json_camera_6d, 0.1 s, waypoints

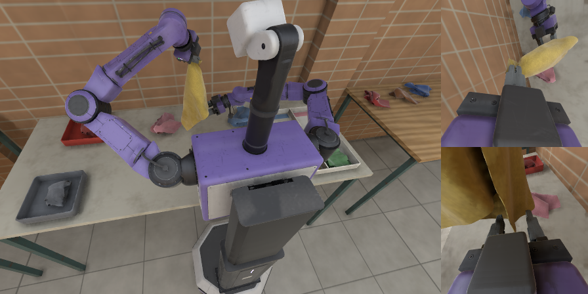R -100 -180 1034, -93 34 17, -15 -75 64, 48. L -98 -342 788, 19 1 98, -33 94 6, 2. Base. Camera 1667, 3 -65 -76
{"right": {"position": [-0.100, -0.180, 1.034], "rotation": [-0.346, -0.567, -0.747, -0.154, -0.752, 0.641], "gripper": 0.048}, "left": {"position": [-0.098, -0.342, 0.788], "rotation": [0.924, 0.339, -0.177, -0.334, 0.941, 0.056], "gripper": 0.002}, "base": [0.000, 0.000, 0.000]}

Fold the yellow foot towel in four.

{"right": {"position": [-0.109, -0.178, 1.032], "rotation": [-0.327, -0.572, -0.752, -0.142, -0.757, 0.638], "gripper": 0.048}, "left": {"position": [-0.098, -0.342, 0.787], "rotation": [0.924, 0.339, -0.177, -0.334, 0.941, 0.057], "gripper": 0.005}, "base": [0.000, 0.000, 0.001]}
